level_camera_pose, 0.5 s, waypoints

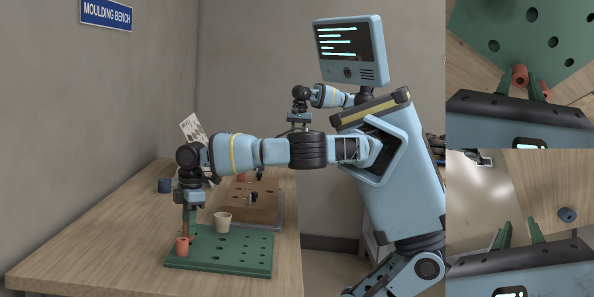R 367 348 2126, 1 100 0, -98 1 20, 33. L -68 474 1232, 0 100 0, 38 0 -92, 31. Base. Camera 519, 1 19 98, 100 -6 0
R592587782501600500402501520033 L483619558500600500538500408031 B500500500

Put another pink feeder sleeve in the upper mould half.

L488600573500600500537500407000
